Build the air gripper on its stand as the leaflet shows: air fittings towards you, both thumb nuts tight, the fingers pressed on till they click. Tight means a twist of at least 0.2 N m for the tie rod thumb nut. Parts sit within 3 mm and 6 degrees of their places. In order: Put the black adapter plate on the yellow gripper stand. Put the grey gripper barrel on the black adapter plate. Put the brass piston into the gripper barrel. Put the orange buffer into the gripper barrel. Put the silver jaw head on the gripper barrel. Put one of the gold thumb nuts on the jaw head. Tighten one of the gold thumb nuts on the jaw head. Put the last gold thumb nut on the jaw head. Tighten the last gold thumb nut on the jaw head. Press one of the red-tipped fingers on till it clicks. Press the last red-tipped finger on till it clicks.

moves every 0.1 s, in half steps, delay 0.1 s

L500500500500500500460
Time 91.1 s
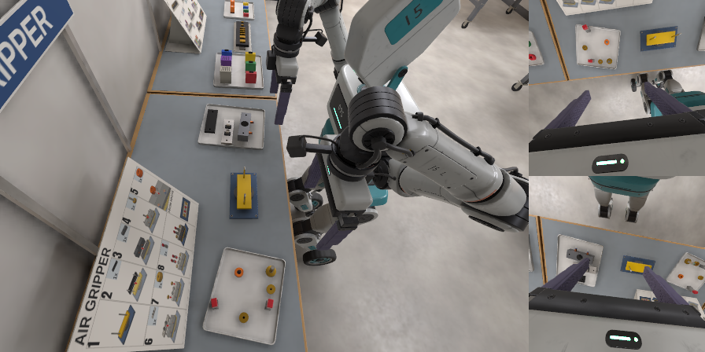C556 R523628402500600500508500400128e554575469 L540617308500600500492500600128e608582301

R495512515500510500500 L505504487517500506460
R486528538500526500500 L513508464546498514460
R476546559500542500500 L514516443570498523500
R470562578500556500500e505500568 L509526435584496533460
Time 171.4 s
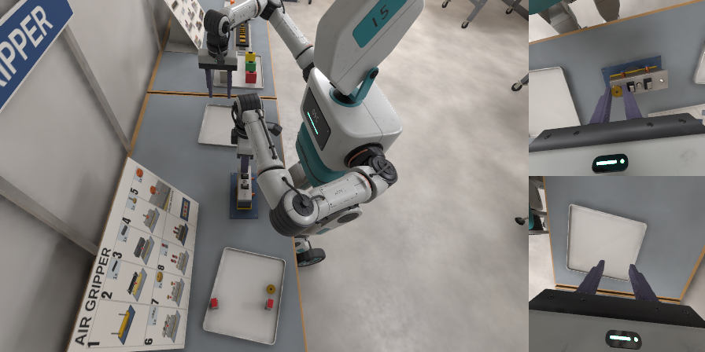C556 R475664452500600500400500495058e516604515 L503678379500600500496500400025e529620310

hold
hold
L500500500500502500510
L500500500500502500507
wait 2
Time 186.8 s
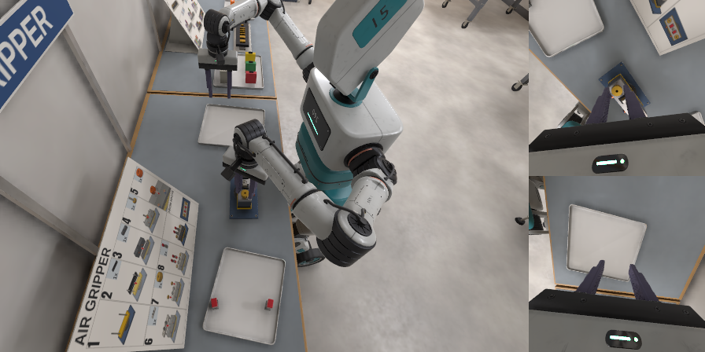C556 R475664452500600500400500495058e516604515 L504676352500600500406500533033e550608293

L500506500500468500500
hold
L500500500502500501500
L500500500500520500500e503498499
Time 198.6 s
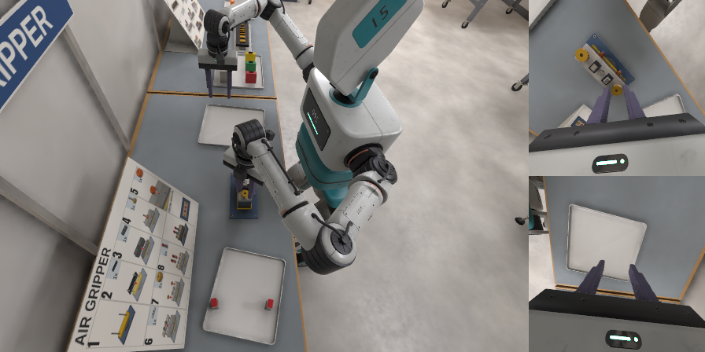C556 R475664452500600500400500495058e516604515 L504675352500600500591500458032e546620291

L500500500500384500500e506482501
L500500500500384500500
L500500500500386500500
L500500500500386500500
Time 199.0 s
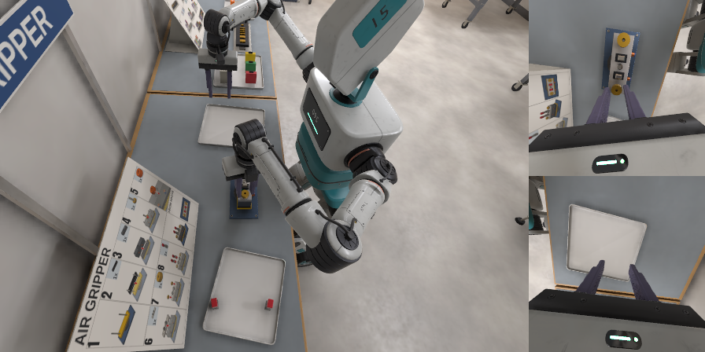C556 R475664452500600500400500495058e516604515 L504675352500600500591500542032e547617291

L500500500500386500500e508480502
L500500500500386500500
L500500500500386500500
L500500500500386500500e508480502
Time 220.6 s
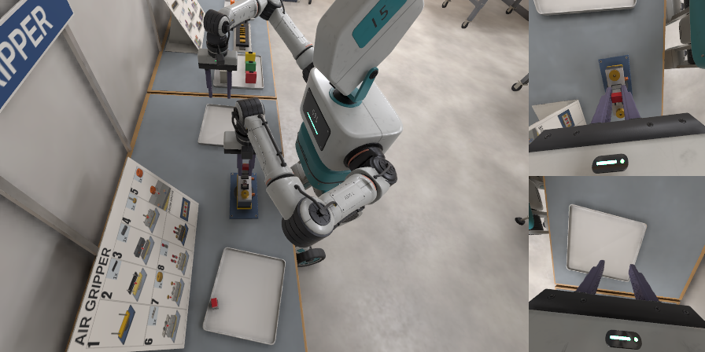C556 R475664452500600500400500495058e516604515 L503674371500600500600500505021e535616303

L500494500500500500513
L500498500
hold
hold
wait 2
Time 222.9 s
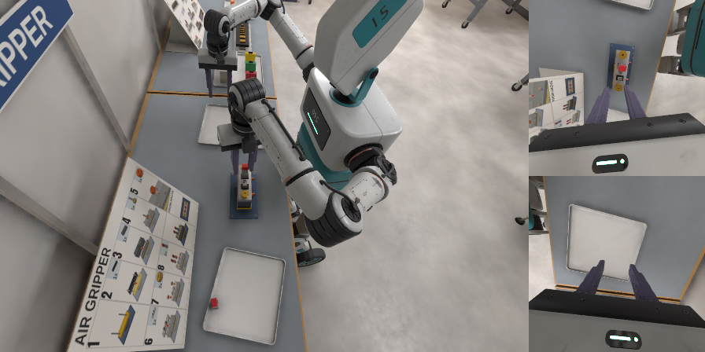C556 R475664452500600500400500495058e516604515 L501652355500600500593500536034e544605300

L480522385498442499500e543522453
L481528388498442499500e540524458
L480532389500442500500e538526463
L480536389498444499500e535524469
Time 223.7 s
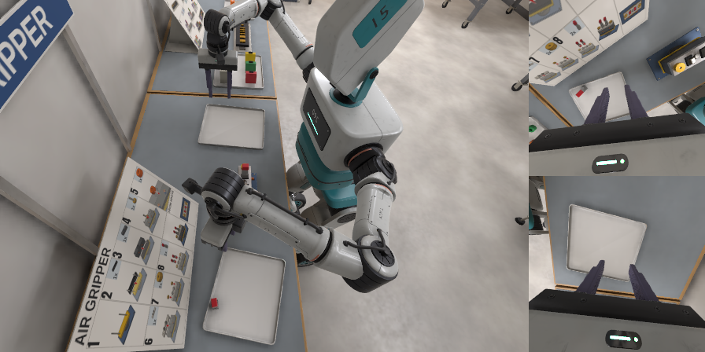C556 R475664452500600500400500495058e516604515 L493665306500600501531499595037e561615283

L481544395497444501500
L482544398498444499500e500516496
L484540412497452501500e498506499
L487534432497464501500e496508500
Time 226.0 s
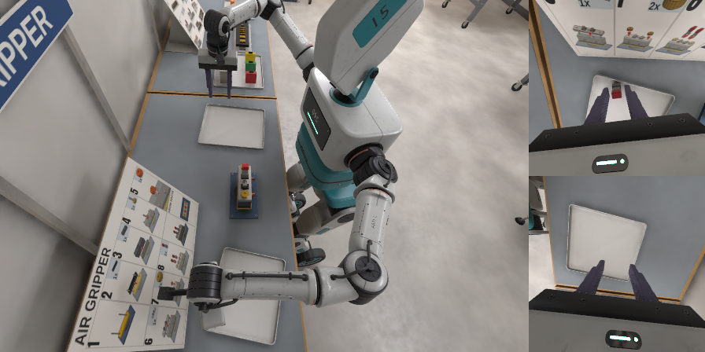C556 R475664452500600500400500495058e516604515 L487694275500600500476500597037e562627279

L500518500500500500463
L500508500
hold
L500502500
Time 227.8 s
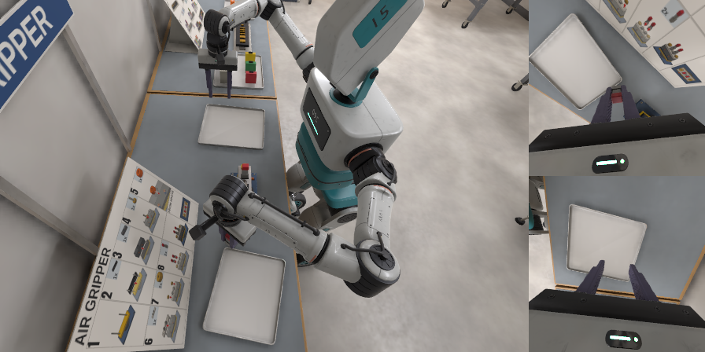C556 R475664452500600500400500495058e516604515 L495676316499600499418500558021e563617281

L522464616503448499500e466460534
L522466616503448499500
L523468614502448501500
L522474612502450501500
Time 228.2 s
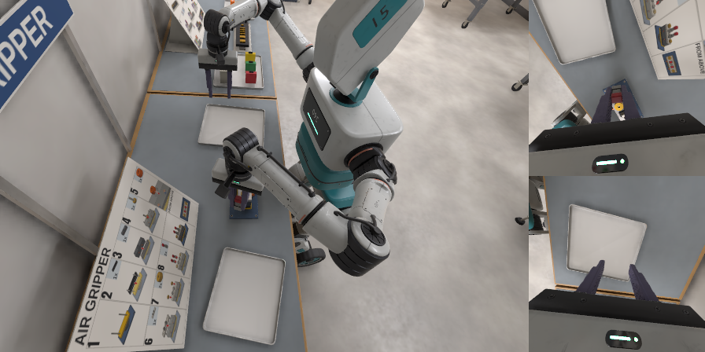C556 R475664452500600500400500495058e516604515 L500668341500600499402500521021e555608289

L518486594503460499500
L513496568503472499500e478474536
L506506540502486501500
L503512520
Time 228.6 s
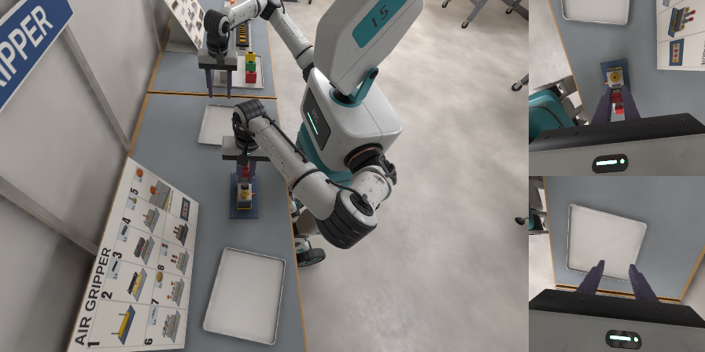C556 R475664452500600500400500495058e516604515 L503666359500600499400500495021e549601298

L501512507
L500510500
L500508500
L500504500
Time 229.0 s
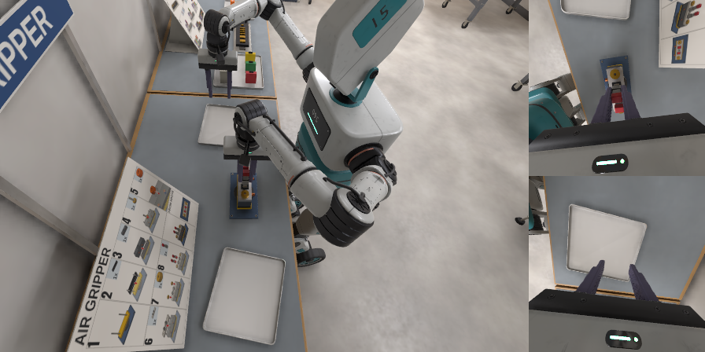C556 R475664452500600500400500495058e516604515 L504668361499600500400499495021e547601300

hold
hold
L500506500
L500512500
L500514500
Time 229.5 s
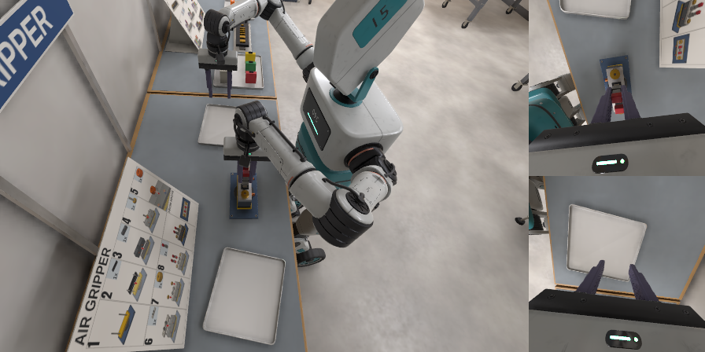C556 R475664452500600500400500495058e516604515 L504670361499600500400499495021e547601299

L500514500
L500514500
L500514500
L500516500
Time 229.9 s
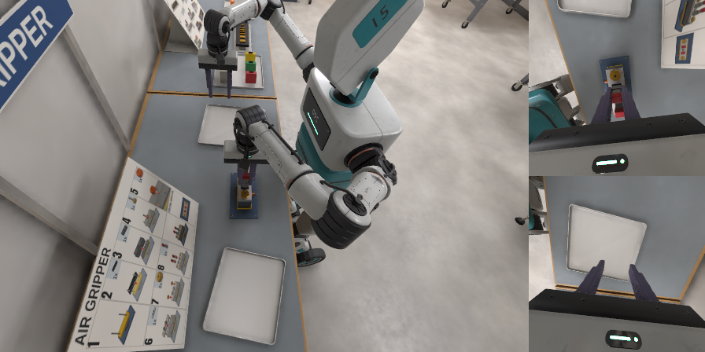C556 R475664452500600500400500495058e516604515 L504673361499600499400499495021e547603299

L500518500
L500518500
L500522500501500498500
L500522500
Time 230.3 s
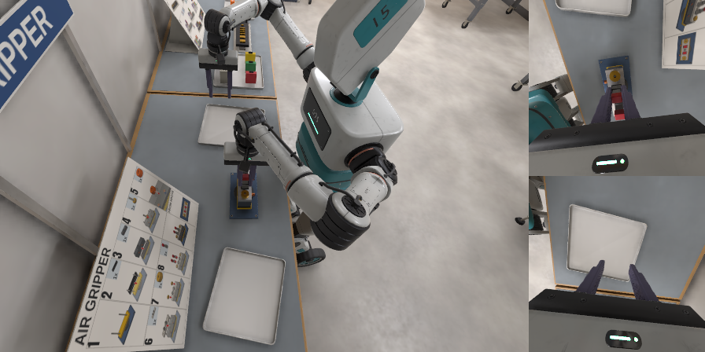C556 R475664452500600500400500495058e516604515 L504674360499600500400499495021e546603299

hold
L500514500
L502506501
L502498501
L501492503
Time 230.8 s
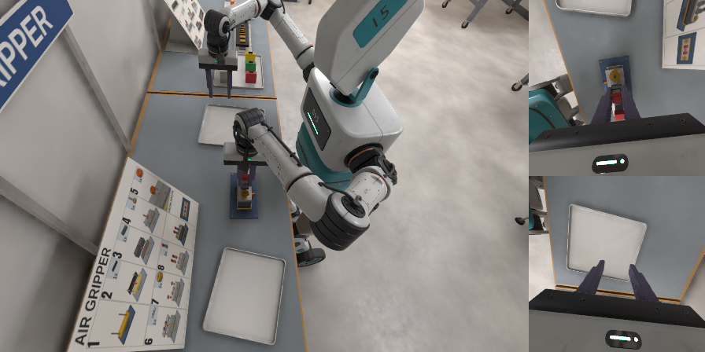C556 R475664452500600500400500495058e516604515 L504674360500600500400500495021e546604299

L501490503
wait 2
L500494500500500500513
L500498500
hold
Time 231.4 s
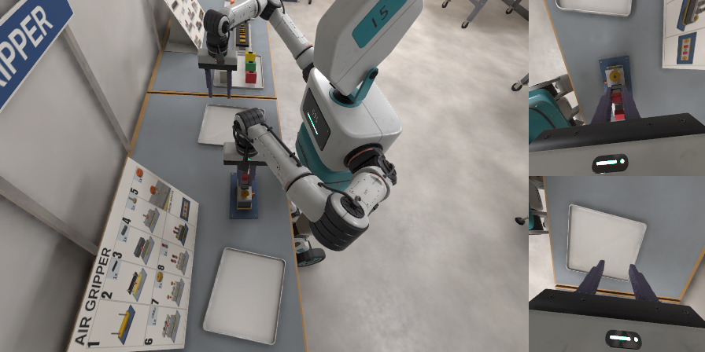C556 R475664452500600500400500495058e516604515 L504674360500600500400500495021e546604299

hold
hold
L500502500
hold
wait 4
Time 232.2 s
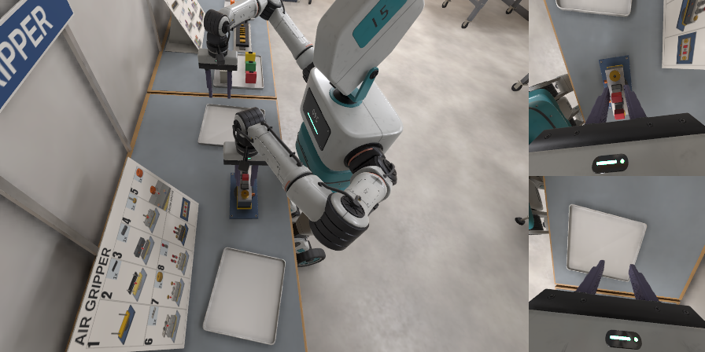C556 R475664452500600500400500495058e516604515 L504674361500600500400500495034e546604299

hold
L500468500
L501432498e516470508
L498404487e523462508
L494396469
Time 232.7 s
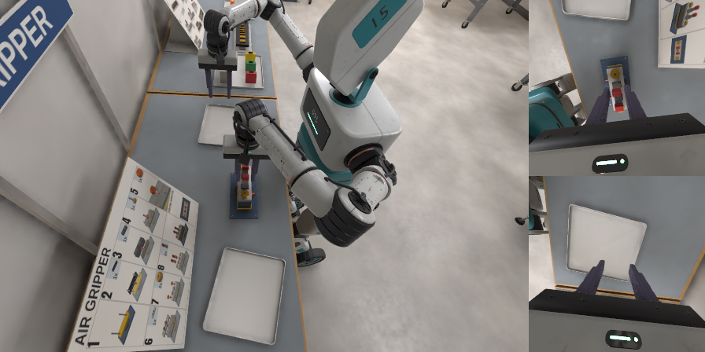C556 R475664452500600500400500495058e516604515 L504664360500600500400500495034e548601299

L483416434
L474444400
L468468381
L469484379e526518468
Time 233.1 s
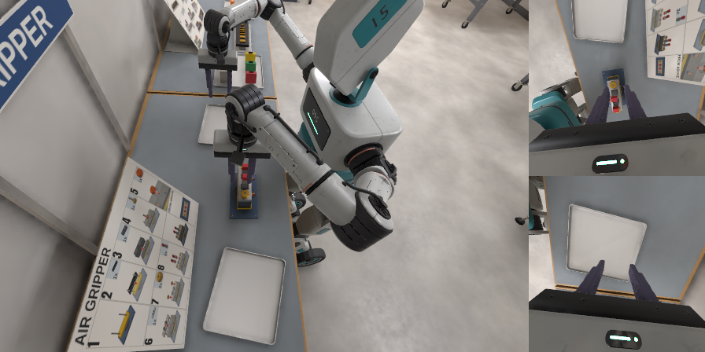C556 R475664452500600500400500495058e516604515 L499647344500600501400500495034e554598297

L472496390e519516476
L476502408e514514482
L483508439
L489510465
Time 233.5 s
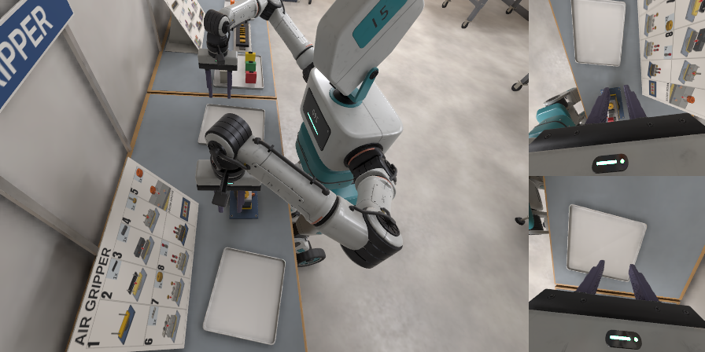C556 R475664452500600500400500495058e516604515 L494646322500600501400500495034e558602291

L495508484
hold
hold
hold
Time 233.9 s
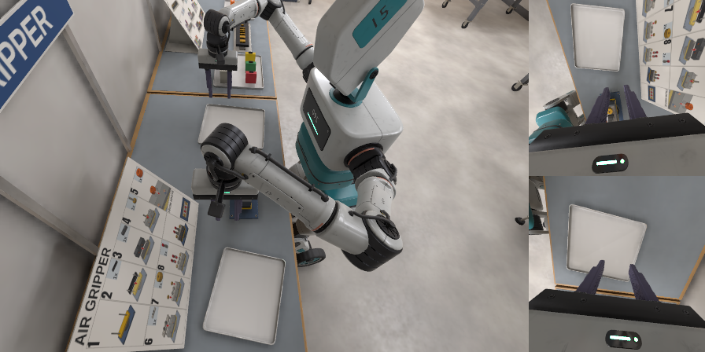C556 R475664452500600500400500495058e516604515 L493647319500600500400500495034e559603290

hold
hold
hold
hold
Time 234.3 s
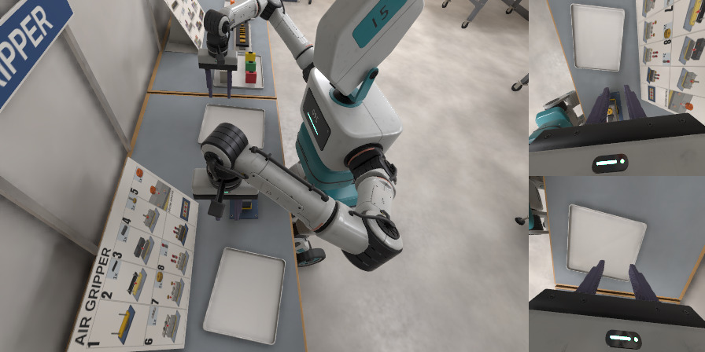C556 R475664452500600500400500495058e516604515 L493647319500600500400500495034e559603290

hold
hold
hold
hold
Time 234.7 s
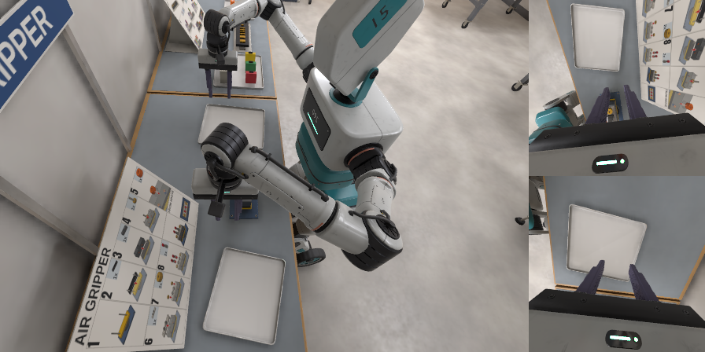C556 R475664452500600500400500495058e516604515 L493647319500600500400500495034e559603290

done
